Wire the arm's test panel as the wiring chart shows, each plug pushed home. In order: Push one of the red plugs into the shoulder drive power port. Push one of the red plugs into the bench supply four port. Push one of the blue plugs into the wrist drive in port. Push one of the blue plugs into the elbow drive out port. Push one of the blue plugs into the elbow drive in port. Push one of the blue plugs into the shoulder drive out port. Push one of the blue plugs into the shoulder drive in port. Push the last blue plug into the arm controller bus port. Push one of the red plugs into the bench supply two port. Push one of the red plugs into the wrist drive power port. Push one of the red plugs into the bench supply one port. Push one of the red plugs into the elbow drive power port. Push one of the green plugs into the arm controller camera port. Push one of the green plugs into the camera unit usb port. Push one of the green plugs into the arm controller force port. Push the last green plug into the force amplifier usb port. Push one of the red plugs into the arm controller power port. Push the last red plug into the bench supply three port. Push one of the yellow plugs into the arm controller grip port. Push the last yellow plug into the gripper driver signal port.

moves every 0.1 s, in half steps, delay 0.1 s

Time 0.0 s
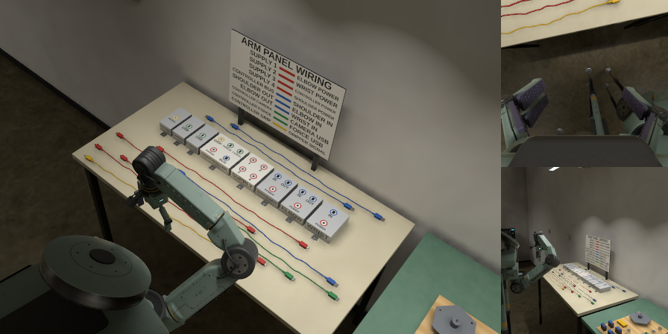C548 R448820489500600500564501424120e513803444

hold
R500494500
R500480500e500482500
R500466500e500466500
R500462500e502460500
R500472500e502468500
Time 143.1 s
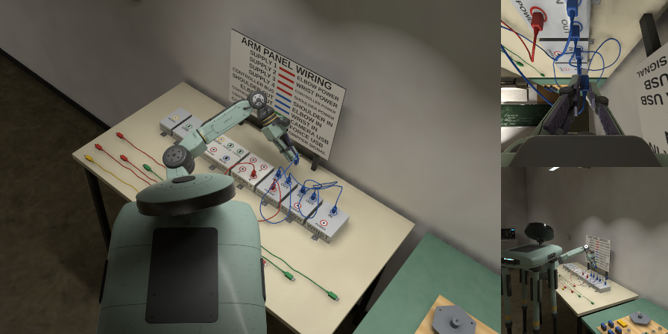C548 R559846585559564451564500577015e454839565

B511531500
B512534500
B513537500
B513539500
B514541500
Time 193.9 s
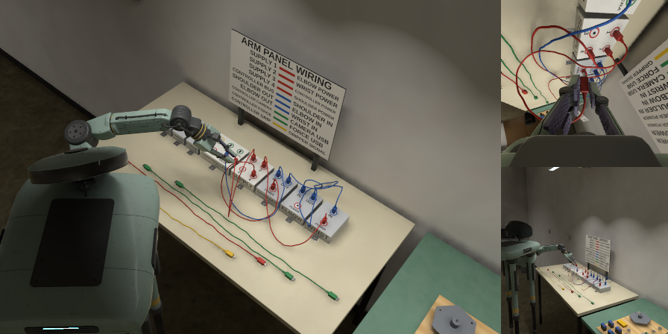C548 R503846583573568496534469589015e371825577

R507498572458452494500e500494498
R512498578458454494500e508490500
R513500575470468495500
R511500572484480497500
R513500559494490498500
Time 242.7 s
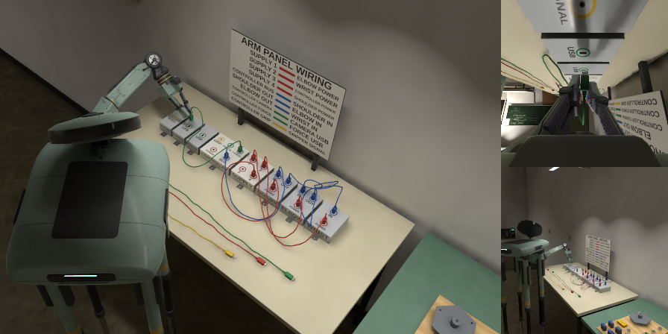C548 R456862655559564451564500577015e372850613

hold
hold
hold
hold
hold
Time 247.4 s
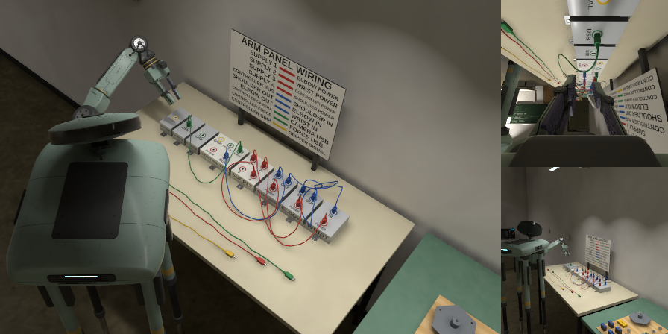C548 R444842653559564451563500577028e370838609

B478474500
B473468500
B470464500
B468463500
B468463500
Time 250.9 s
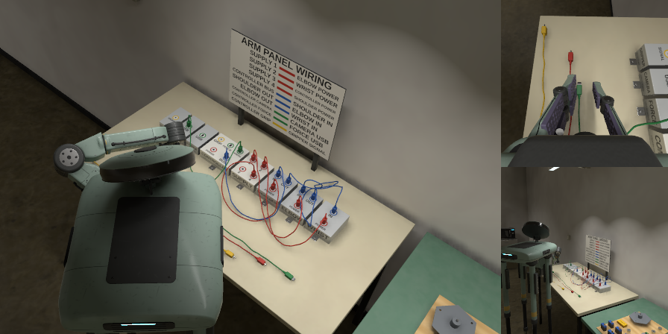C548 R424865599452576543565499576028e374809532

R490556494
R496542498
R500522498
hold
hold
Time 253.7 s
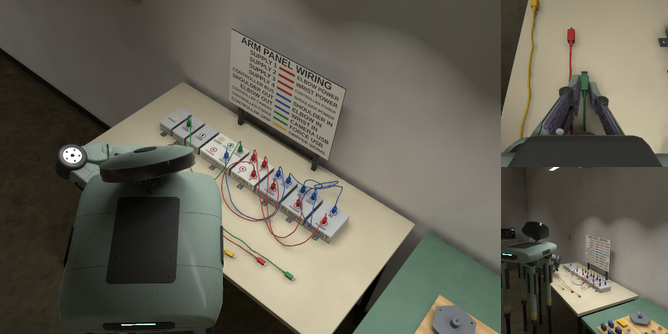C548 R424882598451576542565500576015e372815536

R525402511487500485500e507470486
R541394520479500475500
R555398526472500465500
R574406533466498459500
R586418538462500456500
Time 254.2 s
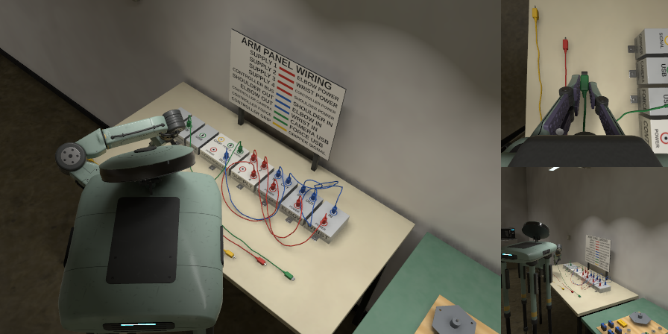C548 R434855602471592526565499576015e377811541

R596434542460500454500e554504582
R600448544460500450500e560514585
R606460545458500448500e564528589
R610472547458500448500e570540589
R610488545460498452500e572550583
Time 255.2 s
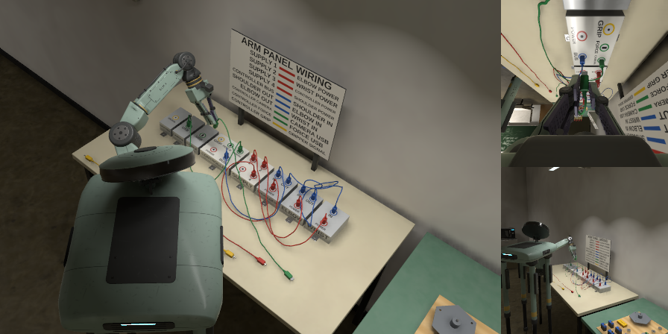C548 R490843625551575457564500577015e414833582

R553570518487498483500e523560517
R533568511494498490500e511548512
R516558505e500534506
R506546502
R502526500
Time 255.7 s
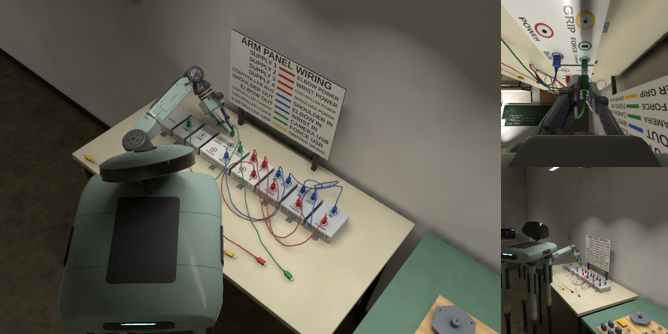C548 R500860629559564451563500577015e417845585

hold
R500500500
hold
hold
hold
R494518504
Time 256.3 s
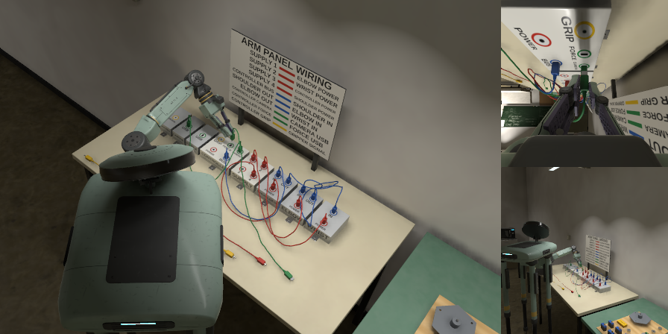C548 R500862629559564452563500578015e417845585

R490534508
R492534506
R496526502
R500518500
R500516500
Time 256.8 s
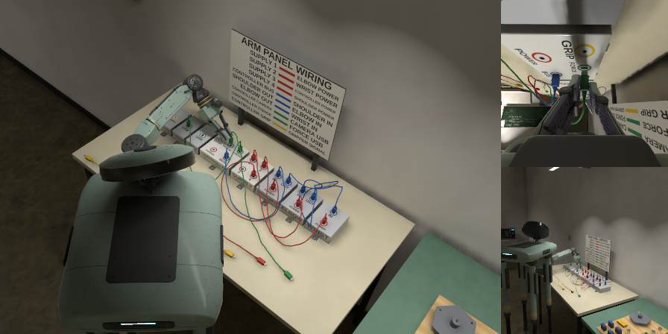C548 R499869630559564452563500577015e416849585

R500516500
R500516500
R500518500
R500524500
R500528500
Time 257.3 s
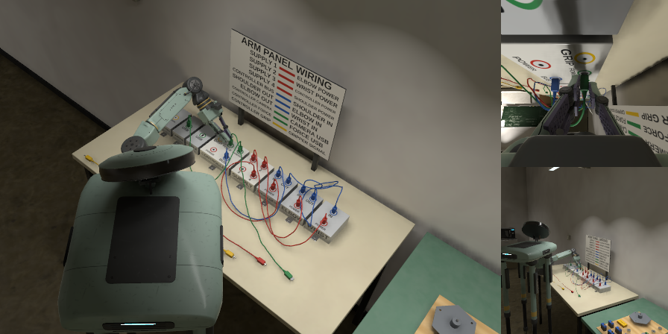C548 R499872630560564452563499578015e416852585

R500526500
R502524500
R502524500
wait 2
R502510500
R502500500
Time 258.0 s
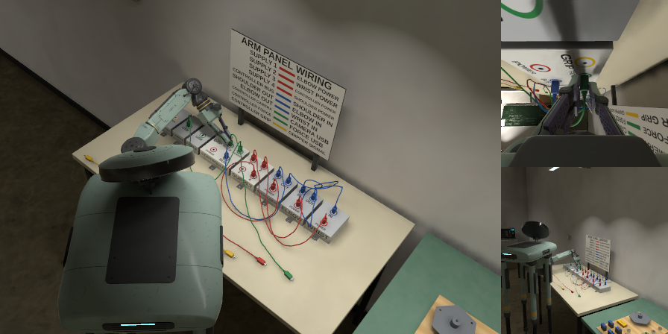C548 R499872630561563452563499578015e416852585

R502498500e500484502
hold
hold
R500498500
R500498500500500500500
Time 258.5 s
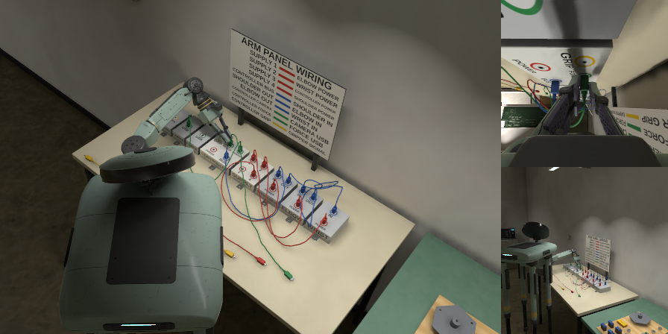C548 R499872630559565452563500577015e416850585

R500502500
R500506500500500500513
hold
hold
hold
hold
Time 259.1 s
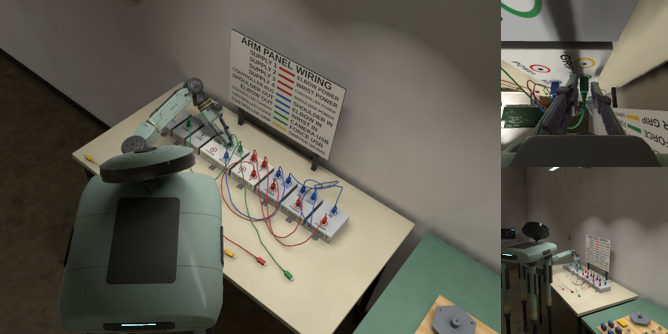C548 R499873630559565452563500577028e416851585

hold
R498496500
R492474506
R482446511
R474428511
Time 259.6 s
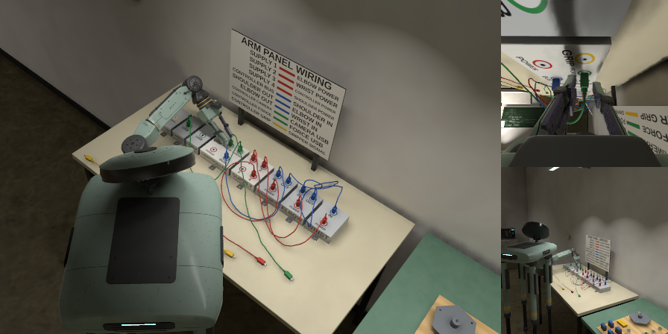C548 R497867632559565452563500577028e416848585

R472420509
R474420499e502452498
R475420489e492454490
R477430479e486466491
R483446477e484476491
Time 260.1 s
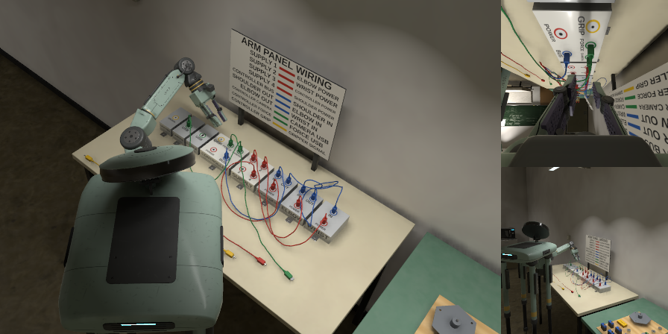C548 R490846630559565452563500578028e416837584

R491470484
R498492494
hold
hold
B501501500
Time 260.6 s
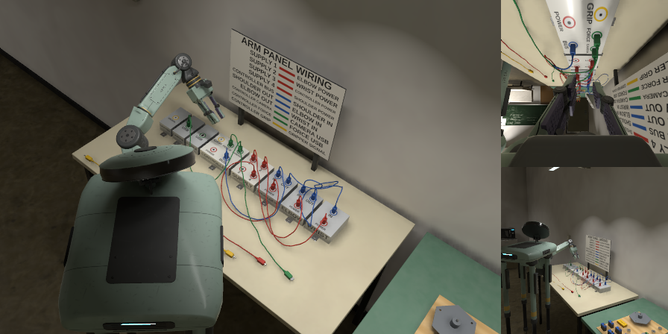C548 R489842628559565452563500577028e414835583

B503505500
B507513500
B512522500
B516530500
B519534500
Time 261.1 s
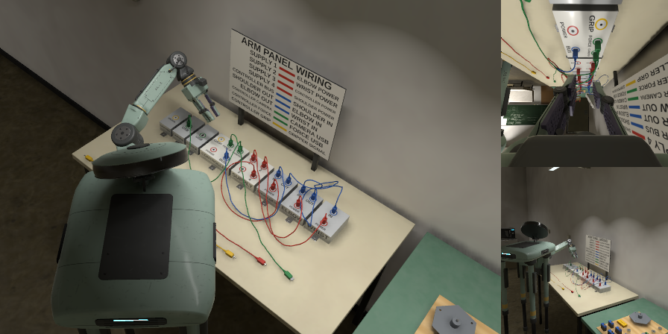C548 R480842633559565452563500577028e405835587

B519534500
B518533500
B516530500
B513524500
B508515500
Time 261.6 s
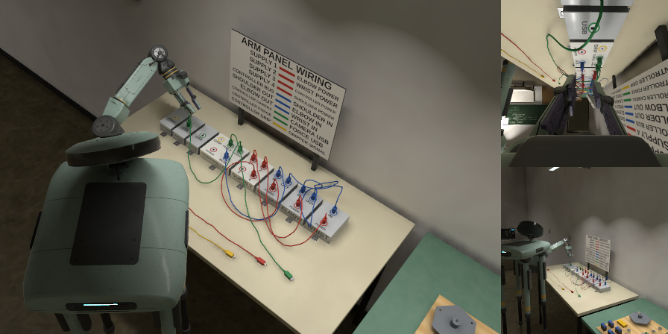C548 R462842641559564452563500577028e388835595

hold
hold
hold
hold
hold
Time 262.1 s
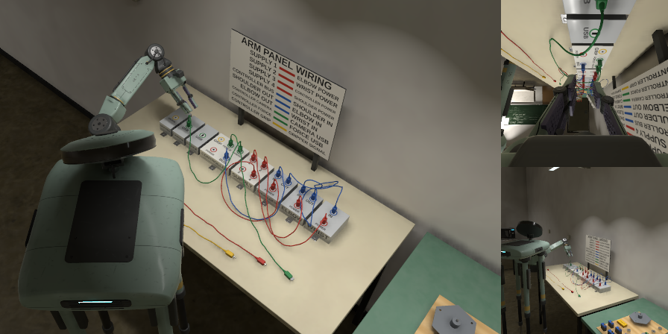C548 R461842642559565452563500577028e386835596

hold
hold
R515498475
R530494451
R541494430502502498500
R550494418506506496500e467508485
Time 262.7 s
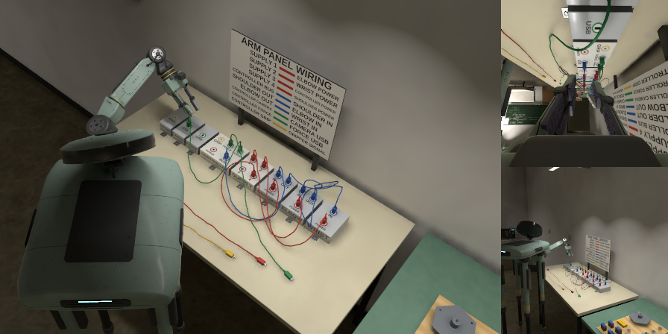C548 R465842634559565452563499577028e381837594

R556496407514516489500e475508489
R561496397523528483500
R563498395531536477500
R563498397535540474500
R563498397537542472500e517524511
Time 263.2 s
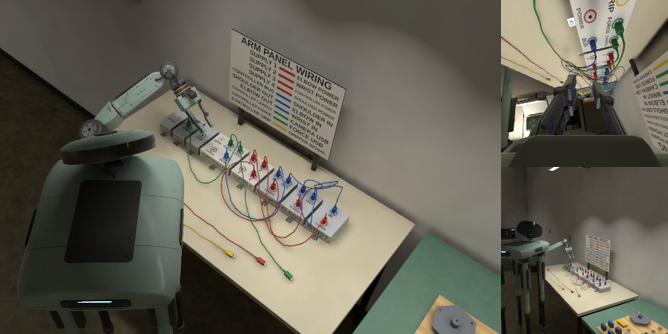C548 R481841608557566452577475559028e379842594

R561498399539546470500e527520515
R558500405537546470500e533520517
R556502407537548470500e545520520
R554500411537546472500e549512520
R554502411539548470500e553510520
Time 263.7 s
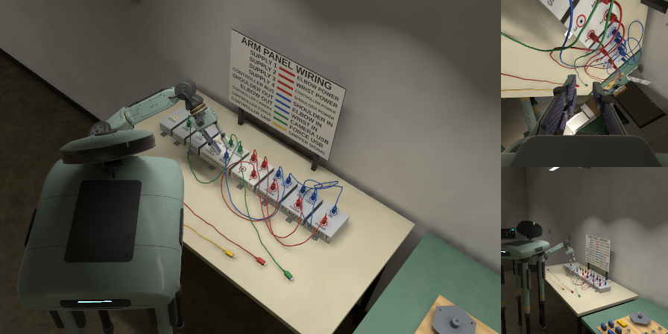C548 R497841582555569452580441508028e389846598

R552502414539548470500
R550502418537546472500
R550504418535546472500
R550504418535548472500
R550506418535548472500e575498511
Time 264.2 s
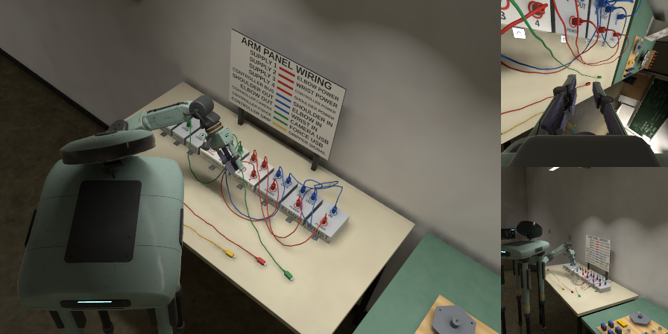C548 R512842558552571453554430453028e407847603

R550506418535548472500e576490507
R550508418535548472500e582490502
R552510416535548470500e586494498
R552512416535548472500e590494494
R552514414535550472500e590484488
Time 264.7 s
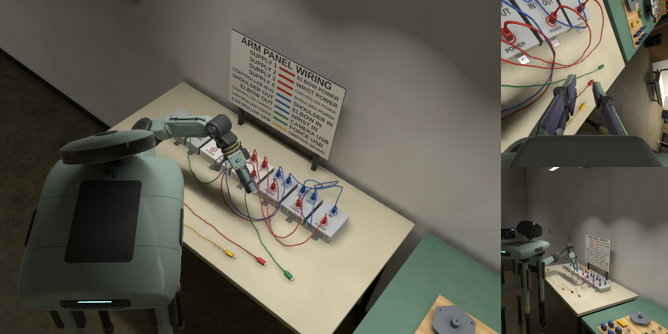C548 R526844536550573454505444417028e431844603

R554516409533548472500
R558520407531548473500
R560526403531548473500
R561532399531548473500e600490459
R560540403529544477500e592486456
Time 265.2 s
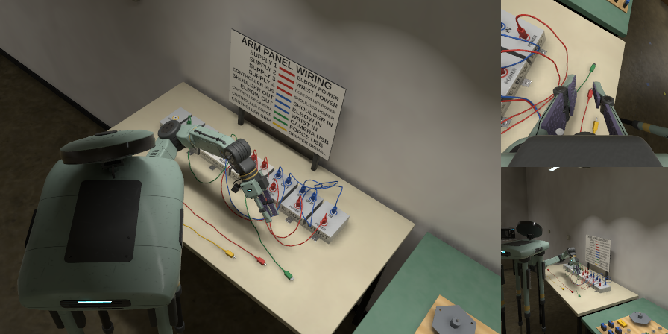C548 R541850510547575454454477414028e458841595

R556546411525538479500
R549554426517528483500
R539562438510518490500
R528564455504508494500
R517560473e517518487
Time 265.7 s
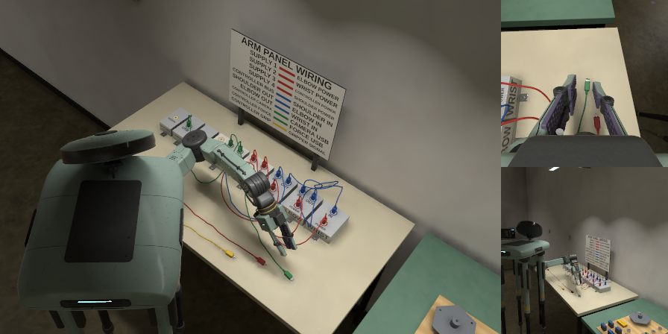C548 R554864488545577454429500429028e475844585

R509552488500498500500
R506542496
R502526500
hold
hold
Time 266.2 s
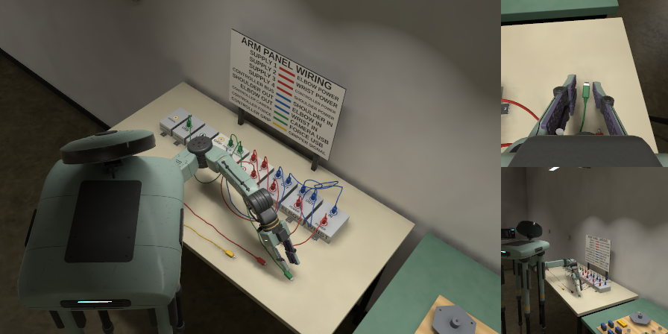C548 R556875485546577455429500429028e476847584

hold
R494520502500506500500
R488538503500512500500
R490544502500510500500
R494540502500506500500
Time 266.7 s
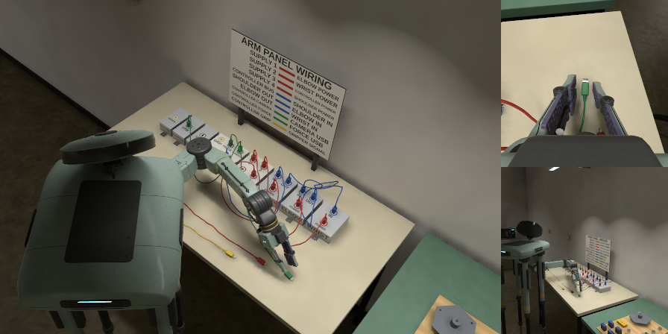C548 R555880486543577452426500433028e475852585

R498532502
R500522502
R500512500
hold
R500502500500500500472
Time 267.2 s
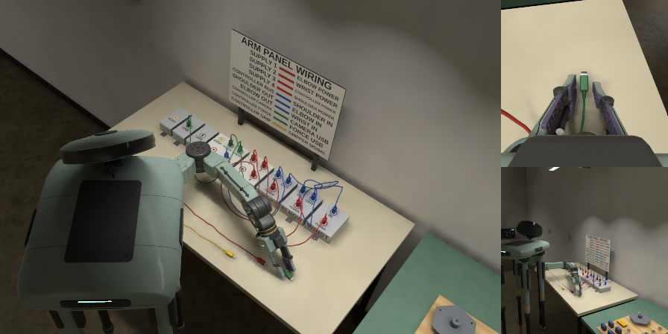C548 R554886486543576452425500434028e474856586

hold
hold
R498502498500500502500
R500502498
R500502498
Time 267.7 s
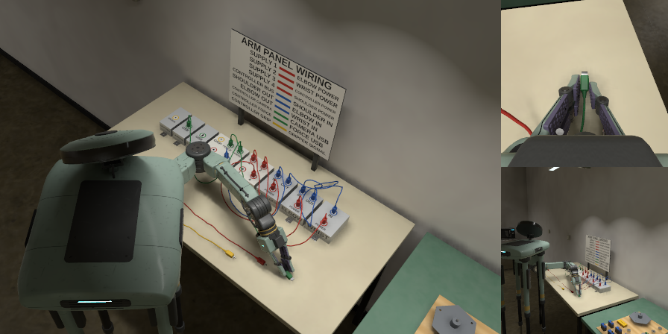C548 R554886486543577452425500434015e474856586

hold
hold
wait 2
R498472502e500476502
R494442508
R487418527498496502500
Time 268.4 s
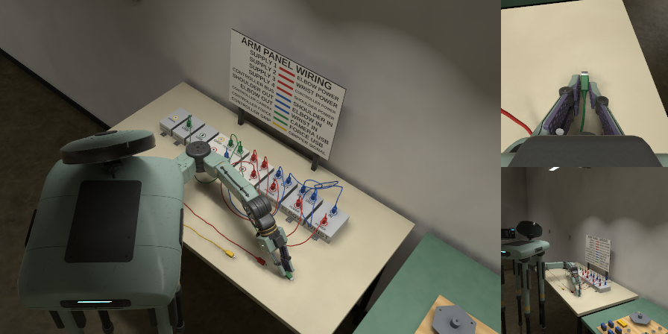C548 R554882487543577452425500434015e473852586

R478412543496492504500
R467416564488482511500e451468530
R458420580481468517500e432474539
R452432590475460523500e420486542
R448444596473456527500e412492540
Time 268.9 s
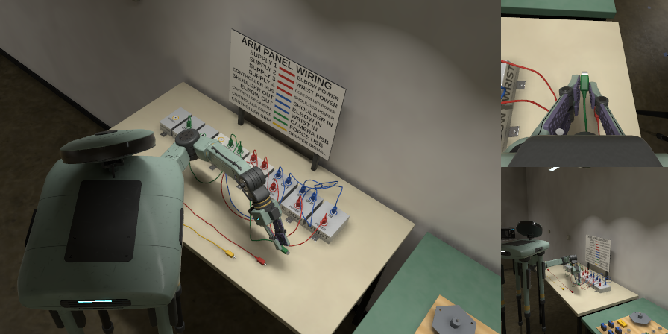C548 R546860502544576452439486422015e459845595

R445450603469452527500e404498536
R445458601469450529500e405502530
R449466600467448530500e407500522
R448472598467448532500
R448476594467450532500
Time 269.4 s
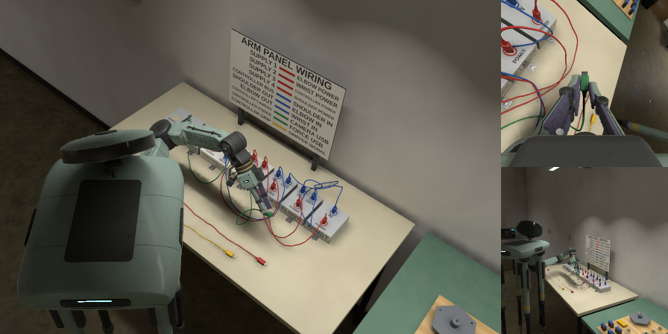C548 R531848529547573452487452414015e432845603

R450478594465448530500
R452484592465448530500e412500502
R452484592465450530500e416496498
R454486590465450530500e424494493
R454488590463450532500e430494491
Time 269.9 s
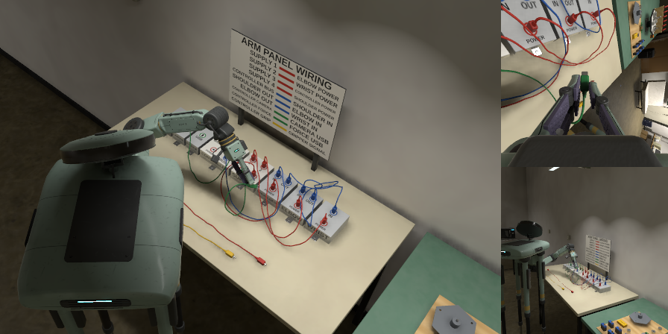C548 R518842555551571451540431440015e409845603

R452490590463450532500e433496489
R450492592463450530500e437494487
R452494590463452530500e441488485
R452494590463452530500e449486484
R448498596463452530500e449486482
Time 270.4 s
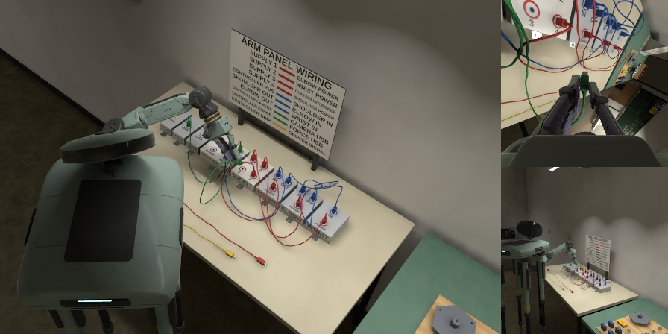C548 R504840579554569451576436493015e393843599

R448498596463454528500e459480484
R447502601461454530500e467480485
R445506605461452530500e473480487
R445512607463454530500e484480491
R443516611463456528500e492484494
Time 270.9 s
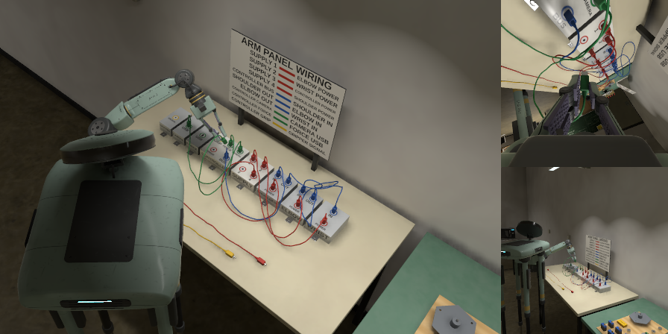C548 R490840607557566451581466548015e384838596

R443522609467460526500e500488498
R447530603473466521500e510490504
R452540592479474517500
R461548578487484513500
R471554559494492506500
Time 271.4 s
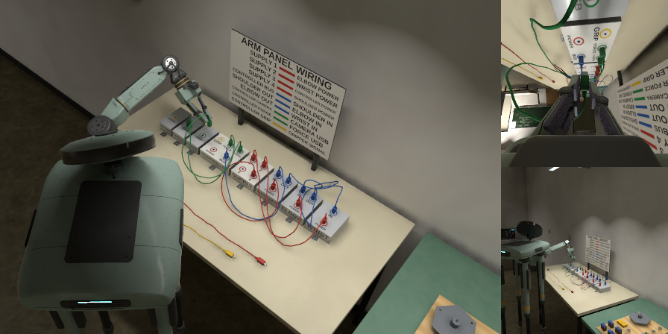C548 R475848634559564451565498576015e387838597

R482556539
R489554523
R496542510
R498524504
hold
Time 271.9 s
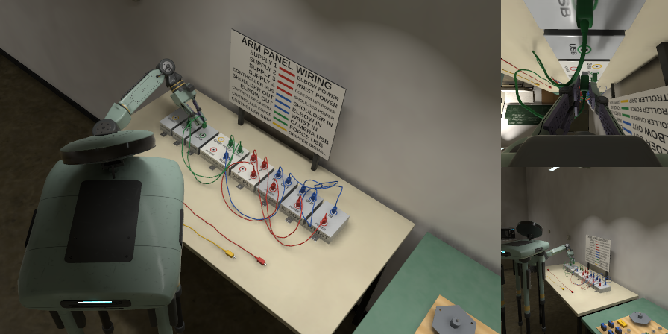C548 R471861642559564451563500577015e388844598

R500502500
hold
hold
hold
hold
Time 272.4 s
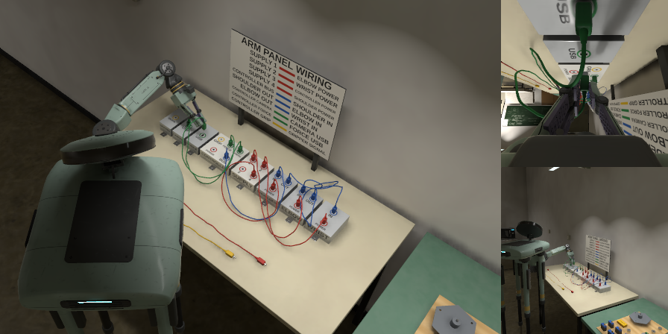C548 R471862642559564452563500577015e388844598

hold
hold
R494516504e494500496
R488532507
R490534504
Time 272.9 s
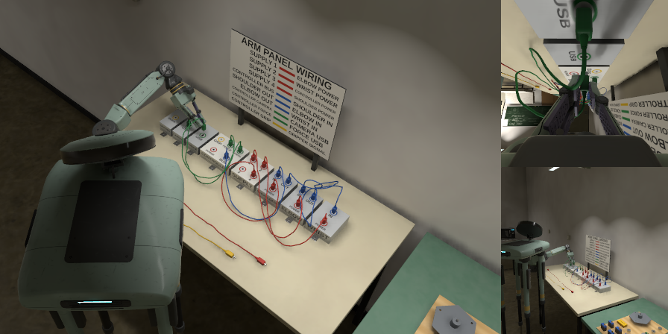C548 R469865643559564452563500577015e387845597

R496528502
R500520500
R500516500
R500516500
R500514500
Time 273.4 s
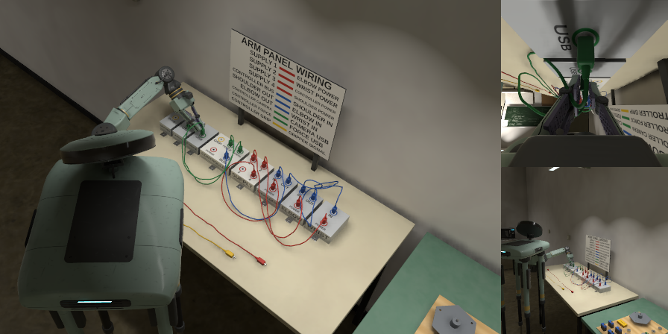C548 R469871643560564451563500577015e386848597

R500518500
R500522500
R502526502
R502528500
R502522500
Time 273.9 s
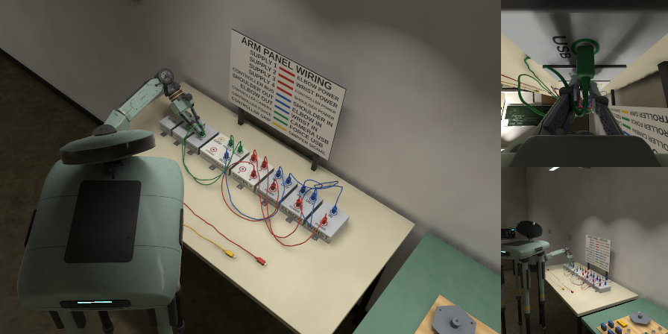C548 R469873643561563451563499577015e386850597

hold
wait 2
R502510500
R502500500
R502496500
hold
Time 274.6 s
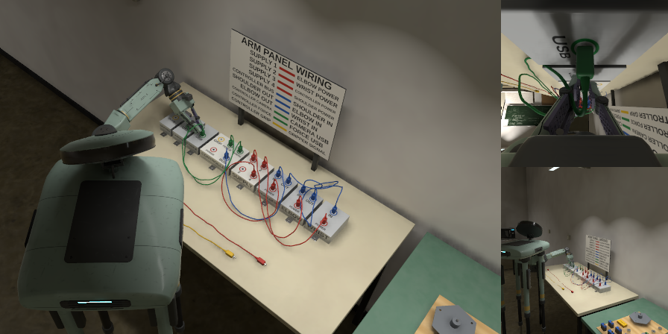C548 R469872643559564451563500577015e386850597

hold
R500502500
R500506500500500500513
hold
hold
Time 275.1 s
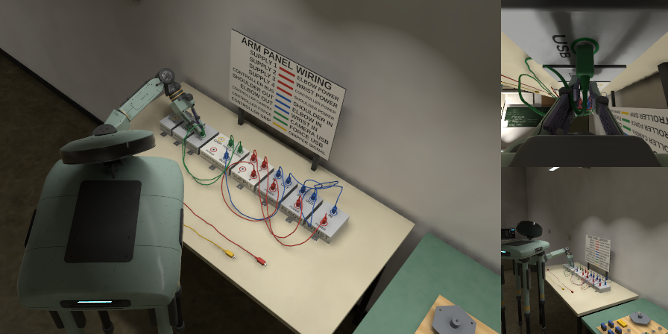C548 R469873643559565452563500577020e386850597

hold
R500496500
R498468500
R498436498e506458504
R502412492502502498500e504448498
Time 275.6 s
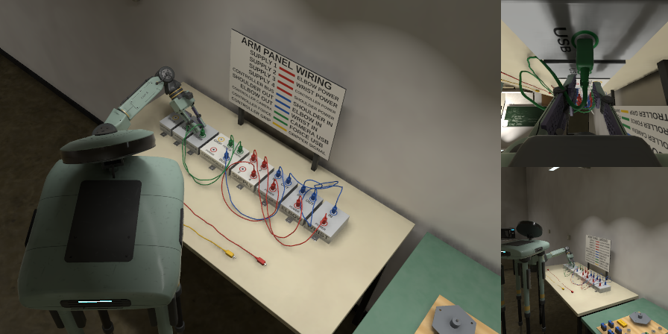C548 R469866643559564452563500577028e387846597

R505406484506506496500e504454496
R514404461514516489500e498460496
R525408439523526483500e488468491
R534424416531532479500e479484489
R542442404535538474500e480498491
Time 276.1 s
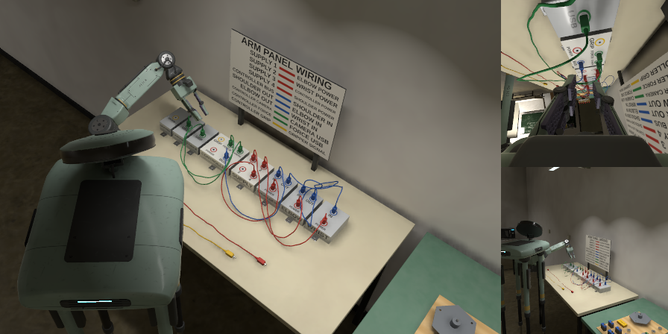C548 R474842630558566453575480563028e385836595

R545458396537542472500e482508493
R545470396537542472500e488514497
R543482396537544472500e498520502
R544488400537546470500e506522506
R544494404539546470500
